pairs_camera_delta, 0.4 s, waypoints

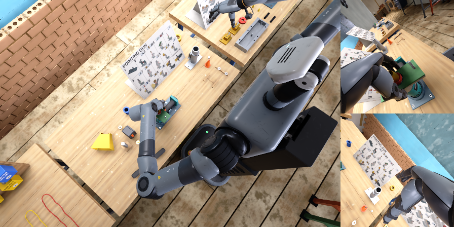R 264 -465 1065, 0 29 96, -94 -32 10, 96, tips 17 -13 122, 29 106 123, 6 107 125, -18 107 121. L -68 -10 1198, 2 30 95, -65 73 -22, 62, tips 17 -8 124, 27 -87 125, 6 -87 125, -14 -43 56. Base. Camera 1302, 0 -29 -96

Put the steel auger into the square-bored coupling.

R: position x=+0 y=+0 z=+0 thumb thumb_x=+0 thumb_y=+0 thumb_z=+0 | L: position x=+0 y=-1 z=-2 grip=+10 thumb thumb_x=+0 thumb_y=+6 thumb_z=+0 index index_x=+0 index_y=-4 index_z=+0 middle middle_x=+0 middle_y=-5 middle_z=+0 ring ring_x=+0 ring_y=+2 ring_z=+9 | base forward=+0 left=+0 turn_left=+0.0
